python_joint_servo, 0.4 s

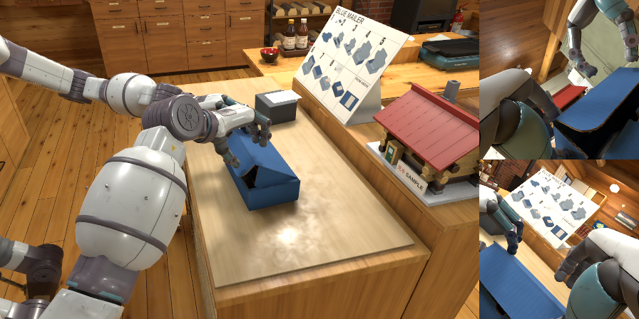R joints 68 45 -37 125 35 -63 30, 729 -107 943, 36 17 -92, 81 42 40, 59, tips 21 18 153, 30 98 155, 6 98 154. L joints 61 46 -46 116 2 -18 42, 760 55 898, 68 -40 -61, -42 47 -77, 27, tips 21 -34 153, 30 -82 155, 5 -81 155. Torso joints 384. Base. Camera 538 -760 1388, 21 79 -57, 96 -26 -1
right.servo_j([1.184, 0.779, -0.644, 2.181, 0.604, -1.098, 0.522])
right.gripper.move(0.059)
right.move_thumb(0.021, 0.018, 0.153)
right.move_index(0.030, 0.098, 0.155)
right.move_middle(0.006, 0.098, 0.154)
left.servo_j([1.057, 0.807, -0.803, 2.032, 0.037, -0.308, 0.725])
left.gripper.move(0.027)
left.move_thumb(0.021, -0.034, 0.153)
left.move_index(0.030, -0.082, 0.155)
left.move_middle(0.005, -0.081, 0.155)
torso.move(0.384)
base.move(0.000, 0.000, 0.000)

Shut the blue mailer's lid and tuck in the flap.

right.servo_j([1.289, 0.620, -0.706, 2.148, 0.498, -1.459, 0.698])
right.move_thumb(0.022, 0.019, 0.153)
left.servo_j([1.057, 0.807, -0.803, 2.031, 0.038, -0.306, 0.725])
left.gripper.move(0.026)
left.move_thumb(0.021, -0.035, 0.153)
left.move_index(0.030, -0.079, 0.155)
